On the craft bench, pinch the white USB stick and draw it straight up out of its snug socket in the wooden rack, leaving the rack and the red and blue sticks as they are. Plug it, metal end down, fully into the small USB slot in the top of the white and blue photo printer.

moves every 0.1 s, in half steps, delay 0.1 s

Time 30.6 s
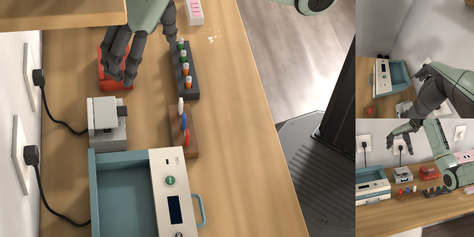C551 R495685436500600500439500420115t519487648i527625649m505626650r484626645e576678482

hold
Rm500498500
Ri497500500m500477498r500488501
Ri495500500m501448482r500451492
Ri494500499m502437455r502431465
Ri495500499m502457451r503444438
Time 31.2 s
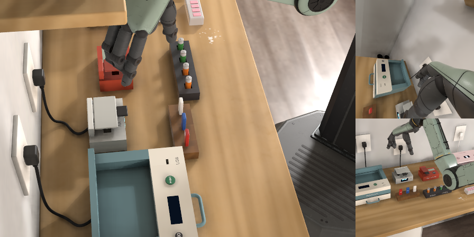C551 R495685436500600500439500420090t519487648i522623649m506570628r483573633e576678482

Rm502483467r504476447
hold
Rm500499492
R500500500i500501500
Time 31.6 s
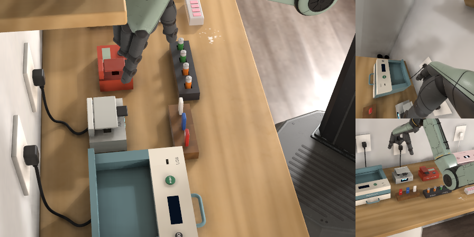C551 R495685436500600500439500420080t520487647i520620650m508553595r487549581e576678482

R503502503500502500500t500503501i500498500
R508506509500504500500t500507501i500494500
R515516519500510500500t500510501i500492500
R523526529499518502500t500510500i500491500
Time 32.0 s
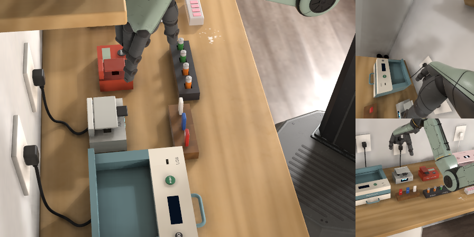C551 R497686438500600500436500423069t520495649i520613650m508553590r487549580e579680483

R527536535499524502500t500510500i500491500
R531546536500530500500t500510500i500490500
R532550534499534502500t500510500i500490500
R528550531499534502500t500511500i500489500
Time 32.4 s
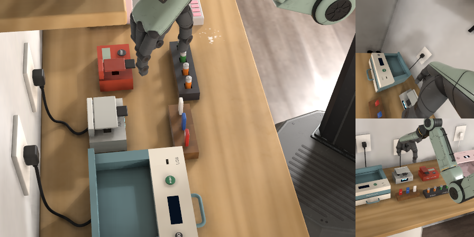C551 R502694445499600499423499436052t520506649i520602650m508553590r487549580e588687486

R523550528499534502500t500511500i500489500
R520550525499534502500t500510500i500489500
R521550523499534502500t500510500i500490500
R519552520499534502500t500510500i500494500
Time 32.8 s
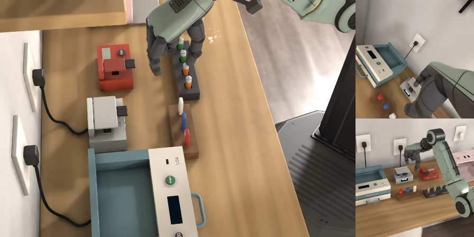C551 R507706451497600499409497459032t520519649i520588650m508552590r487549580e602695489

R517556520499532502500t500510500i500495500
R515558519501532502500t500502499i501493499m500500499r500500499
R514560517501532502500t501511497i502484496m500500497r500500496
R511562514499530502500t500501500i499500500m500500501r499500500
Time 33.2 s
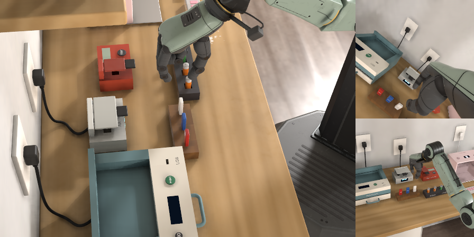C551 R511720456496600499401496487015t520530648i521576649m508552588r487549579e616700492

R508556509500522500500t500501500i500501500m500500501r500500501
R505546504500514500500t500506499i500496499m500500498r500500498
R502532501499508502500t499499501i499504501m500500501r500500501
R502520501m500500501r500500501
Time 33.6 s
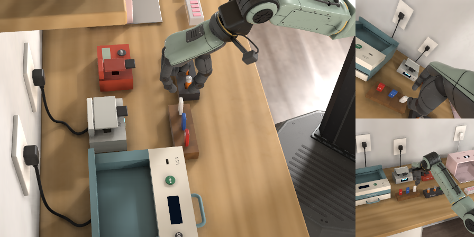C551 R512730457496600499400496499009t520535647i521574648m508552588r487549578e620701493

R500510500
R500506500t500499500
hold
hold
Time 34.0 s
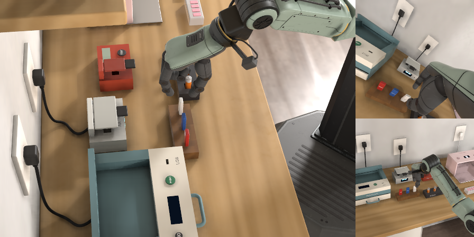C551 R512732457495600499400495499017t519531649i520581650m508552589r487549579e622701493

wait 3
R502510501t500502500i500497500
R504522501500502500500t500505500i501494500
R504532501i501493500
R502538501t500504500i501493500
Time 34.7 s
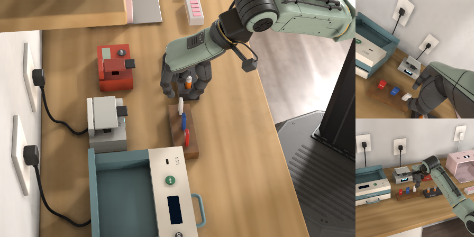C551 R513734457495600499400495500013t519533649i520579650m508552589r487549579e623702493

R502534501t500504500i500494500
R502524501t500504500i501494500
R502514501t500504500i501494500
R502508501t500504500i501494500
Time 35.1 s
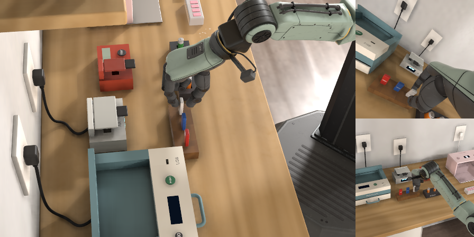C551 R513741457495600499400495500004t519538649i521570651m508552589r487549579e624702494

Rt500504500i501494500
R500502500t500505500
Rt500506498i501492497
Rt502517494i503481492m500500497r500500497
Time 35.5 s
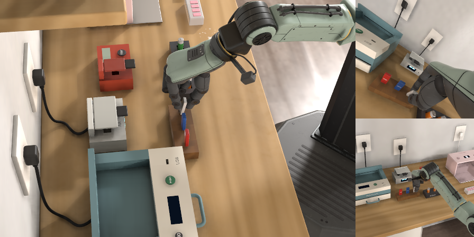C551 R513742457495600499400495500000t519542649i522566651m508552589r487549579e625702494

Rt503527489i505472486m500500496r500500496
Rt504529488i506470485m500500496
Rt504529488m500500496r500500497
Ri506470486m500500496r500500497
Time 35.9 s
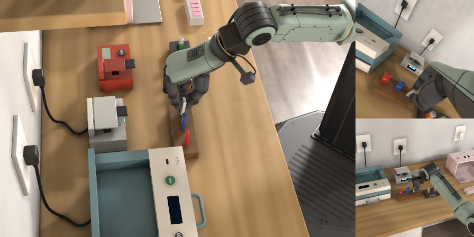C551 R513742457495600499400495500000t519543648i522564650m508552585r487549576e625702494

Rm500500496r500500497
Rm500500496r500501497
hold
Rm500500497r500501497
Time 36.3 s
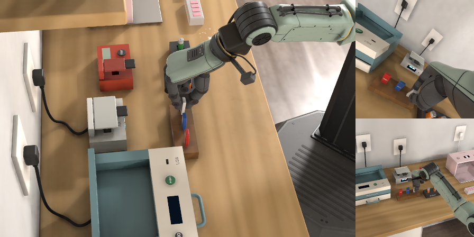C551 R513742457495600499400495500000t519544648i522564651m508553580r487549572e625702494

hold
R500494500m500501498r500501497
R500486500
R500474500
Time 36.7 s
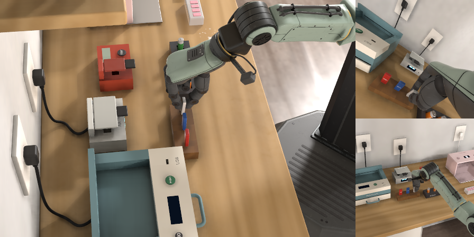C551 R513742457495600499400495500000t519544648i522564651m508553577r487550569e625702494

R500462500
R499448496502500501500
R497436489
R496428472506500502500
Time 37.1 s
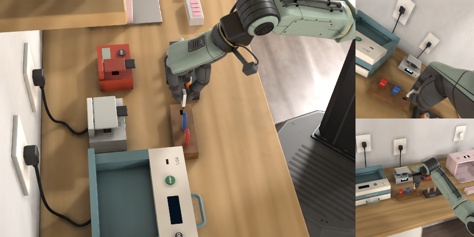C551 R513734457494600500400494500000t519544648i522564651m508554577r487551568e623702493

R495424453509500505500
R493432431510500507500
R491446416510502507500
R490462404512502508500
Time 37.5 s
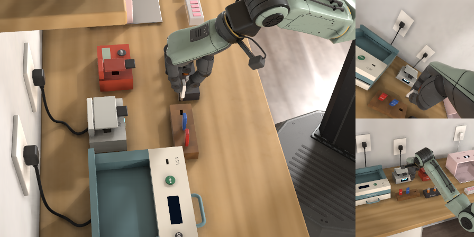C551 R512718447490599505400490500000t519544648i522564651m508554577r487551568e616699487

R488476399512500508500
R488490397510500507500
R487502400508500507500
R489514416507500506500
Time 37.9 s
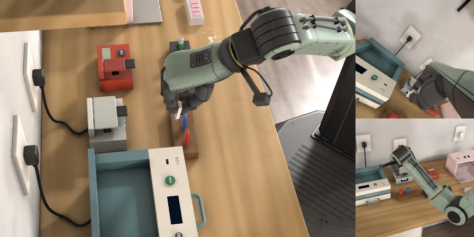C551 R509712423484598515401484500000t519544648i522564651m508554577r487551568e607692469

R492520433503500503500
R492524454501498502500
R493522473
R496520486
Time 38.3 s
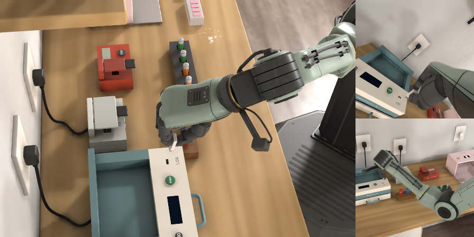C551 R507717410482597519402482499000t519544648i522564651m508554577r487551568e605689463

R498514493
R499508498t506528488m500501499r500501500
R500504500
hold
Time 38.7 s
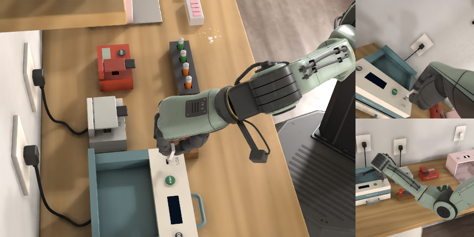C551 R506719408482597518402482499000t519544648i522564651m508554576r487551567e605689463

hold
hold
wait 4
R501502502498504506500
R503506505494506513500
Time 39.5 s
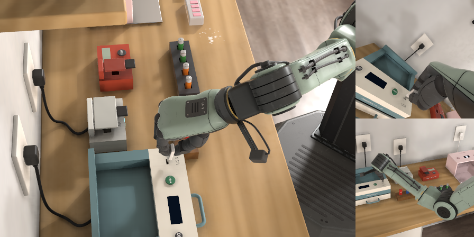C551 R506720408482597518402482499000t519544648i522564651m508555576r487552568e605689463

R505508504494506515500
R504510501
R500510500
R500508500
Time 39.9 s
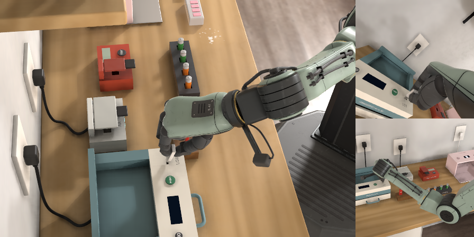C551 R506721409475595515404474504000t519544648i522564651m508555576r487552568e608691465

R502506501
R504504501
R506502502
R506502500
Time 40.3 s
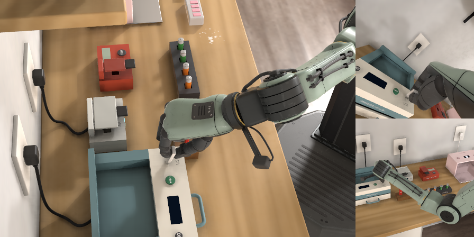C551 R507722409475595516404474504000t519544648i522564651m508555576r487552568e608691465

R507502498
R506500495t506527489i506469485
hold
R501500498495500494500
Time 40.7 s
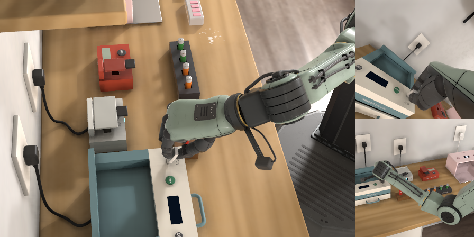C551 R508723408474595516404473504000t519544648i522564651m508555576r487552568e609691465

R498502499492500491500
R493504504487500486500
R490504505487500482500
R490504507486500483500
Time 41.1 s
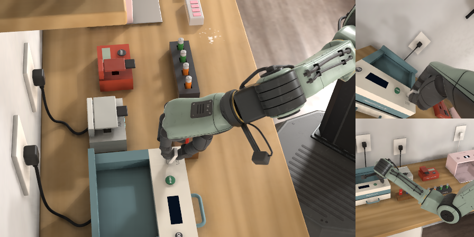C551 R507723409482598509402481505000t519544648i522564651m508555576r487552568e606691466

R492504506487500486500
R492506506487500486500
R492508506491500487500
R492510506493500490500
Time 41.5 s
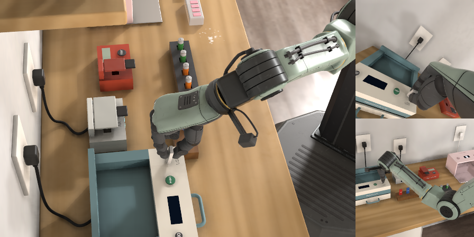C551 R505724410491600501401491506000t519544648i522564651m508555576r487552568e603690467

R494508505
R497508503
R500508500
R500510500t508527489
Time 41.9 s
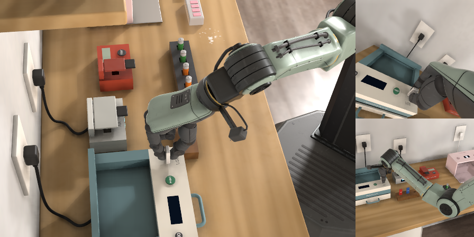C551 R504726410496600498400496507000t519544648i522564651m508555576r487552568e602690468

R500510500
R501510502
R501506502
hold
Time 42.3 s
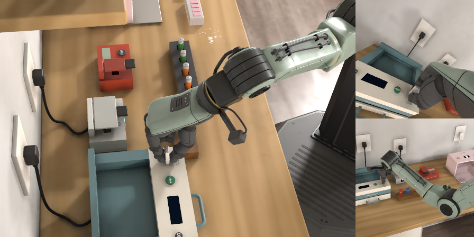C551 R504728411496600498400496506000t521544648i522564651m508555576r487552568e602690468

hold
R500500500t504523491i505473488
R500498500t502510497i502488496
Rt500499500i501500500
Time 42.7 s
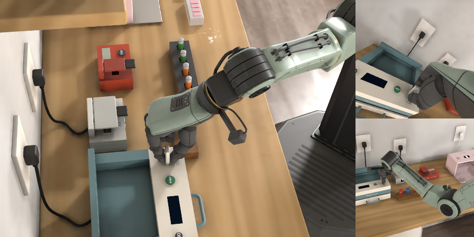C551 R504728411496600498400496506000t521544648i522564651m508555576r487552568e602690468

Ri500501500
hold
Rt501500500i500500499
Rt501498500i500502500
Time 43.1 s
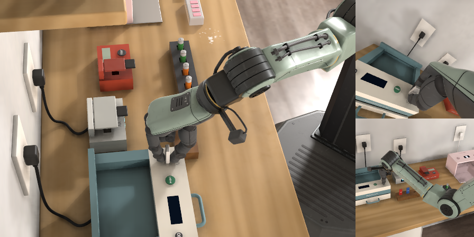C551 R504728411496600498400496507000t521542648i522566651m508555576r487552568e602690468

R500496500t500494500i499507499m500500502r500499502
R500490500t499490500i498512499m500498505r500498506
R500482500t498490500i498512499m500498509r500499506
R500468500t499490500i498511500m500499505r500499507
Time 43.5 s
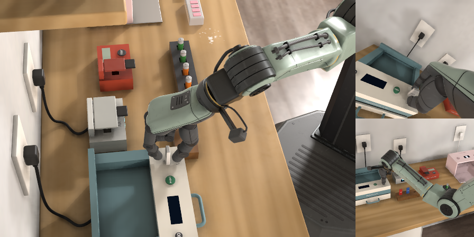C551 R504726411496600498400496507011t520534649i521575650m508553580r487550572e602690468

R502452501t500490500i499510500m500500503r500499506
R510434503t500489500i499510500m500500503
R516422503t500489500i500510500r500499503
R520426502t500489500i500510500m500500503
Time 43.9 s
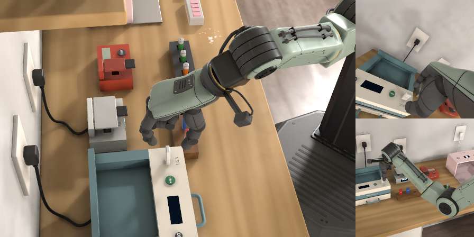C551 R506714411495600498400495507031t520521649i520589650m508552586r487549579e601689467

R520438502t500491500i500509500m500500503
R518456503t500495500m500500503
R514474502t500499500
R508488500t500501500
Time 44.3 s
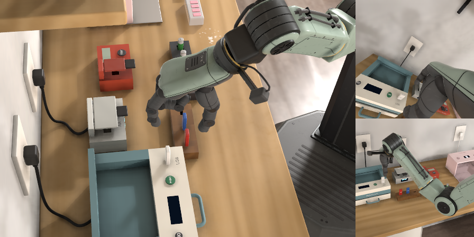C551 R510702412495600497400495507046t520511649i520599650m508552590r487548580e600688465

R502494499
hold
R500500500
hold
